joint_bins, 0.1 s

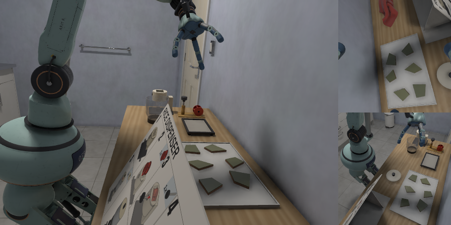R joints -12 1 93 -46 76 -111, 464 -83 385, 21 -65 -73, -63 49 -61, 142, tips 0 -82 147, 71 41 147, -71 41 147. Torso joints 215. Base. Camera 322 -802 419, 8 95 -32, 100 -6 7

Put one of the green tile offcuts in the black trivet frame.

132 128 129 135 122 158 255 128 128 128 128 128 128 128 128 128 128 128 128 128
